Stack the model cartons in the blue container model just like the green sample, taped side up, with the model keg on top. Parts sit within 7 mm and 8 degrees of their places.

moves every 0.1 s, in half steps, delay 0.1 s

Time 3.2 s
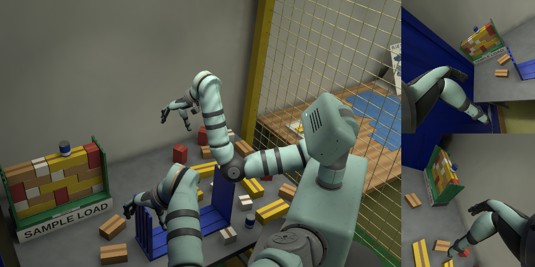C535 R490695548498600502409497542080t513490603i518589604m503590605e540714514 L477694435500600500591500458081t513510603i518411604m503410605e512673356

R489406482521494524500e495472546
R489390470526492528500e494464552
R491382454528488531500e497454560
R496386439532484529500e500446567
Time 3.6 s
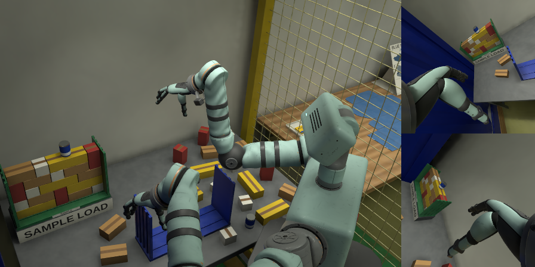C535 R485670541476595521410470532080t513490603i518589604m503590605e538705525 L477694436500600500591500458081t513510603i518411604m503410605e512673356

R499400429535484524500e506436574
R499426427536484516500e514428579
R500458435534486505500e522422578
R499496455531492495500e534422582
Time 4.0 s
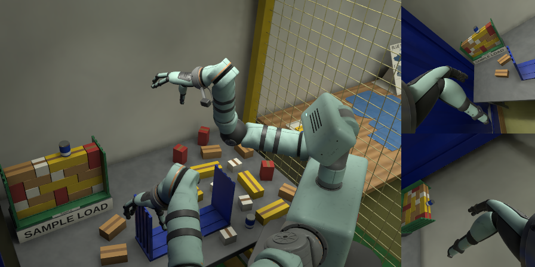C535 R484654528462583540413453514080t513490603i518589604m503590605e539693537 L477694435500600500591500458081t513510603i518411604m503410605e512673356

R500530486525500486500e542420578
R502556523516510476500e555420578 Le500498500
R511570560506520473500e563424573
R523580595494532475500e570434568
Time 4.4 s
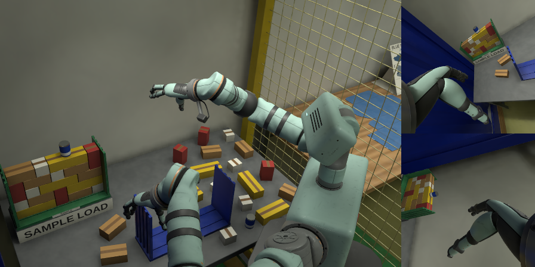C535 R484663528475578557408463510080t513490603i518589604m503590605e548676554 L477694435500600500591500458081t513510603i518411604m503410605e512672356

R538578619479544480500e581434564
R550576633465556490500e588444559
R560566633455564503500e591456553
R565560624449566512500e586468544
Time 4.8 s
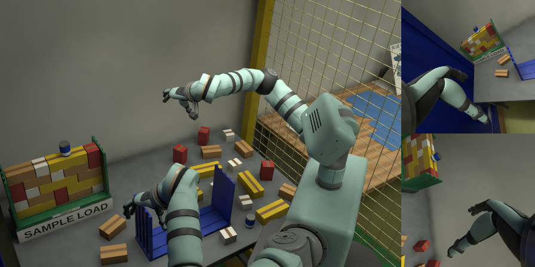C535 R493682555504589545415479549080t513490603i518589604m503590605e566662569 L477694436500600500591500458081t513510603i518411604m503410605e512673356

R564548609453564517500e583478538
R559540590459558518500e571486527
R548530566467548517500e556490519
R534518544478536513500e539496512
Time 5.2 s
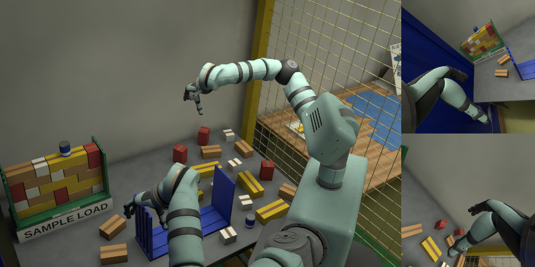C535 R505693576504600509450494586080t513490603i518589604m503590605e584656578 L477694436500600500591500458081t513510603i518411604m503410605e512673356

R521508524487520508500e519496505
R509502507e506498501
R502498500500502500500e498502500
hold
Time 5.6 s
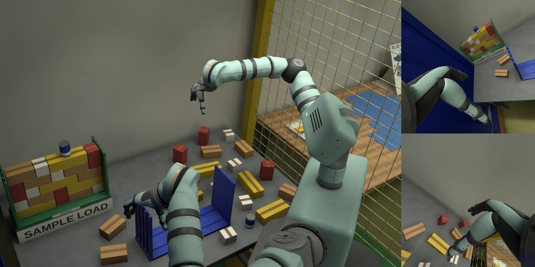C535 R509696581500600500462500593080t513490603i518589604m503590605e590656580 L477694436500600500591500458081t513510603i518411604m503410605e512673356

R502496498
R504500501t500502501i500498501m500497500
R507522505t500508501i500492501m500492500
R513548510t500502501i500498501m500499500
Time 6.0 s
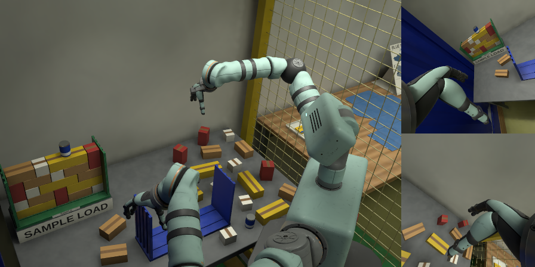C535 R509697581500600500462500593080t513491604i518588605m503588605e590656580 L477694436500600500591500458081t513510603i518411604m503410605e512673356

R516572517t500509502i500494501m500496500
R517586521t500504500i500497500m500496500
R519592523t500505500i500497500
R521594522i500502499m500496500
